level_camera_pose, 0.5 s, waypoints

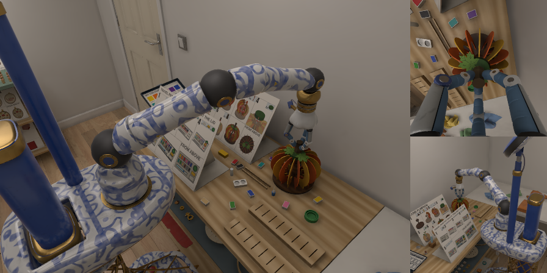R 300 635 769, 0 100 1, 97 0 -24, 16, tips 0 -16 145, 14 8 146, -14 8 146. Base. Camera 821, -4 60 80, 100 6 0
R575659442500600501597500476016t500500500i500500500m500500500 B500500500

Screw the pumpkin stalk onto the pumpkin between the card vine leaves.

R575659442500600500595500468001t499514492i479492489m520487487
